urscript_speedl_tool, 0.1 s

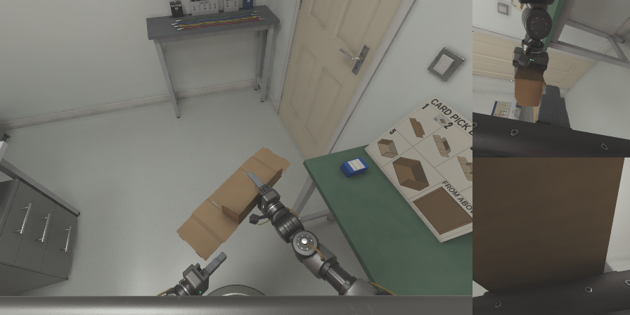R 55 697 408, -53 7 84, -4 -100 5, 73. L -44 713 151, 67 19 71, -10 98 -17, 0. Base. Head 0 53. Camera 1619, 0 80 60, 100 0 0

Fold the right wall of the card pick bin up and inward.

speedl(in_tool([-0.009, 0.004, 0.008, 0.07, 0.15, 0.11]), a=5) # right
rq_move(116) # right
speedl(in_tool([-0.058, 0.084, 0.011, 0.31, -0.05, 0.06]), a=5) # left
rq_move(255) # left
set_base([0.000, 0.000, 0.00])
set_head([0.00, 0.00])
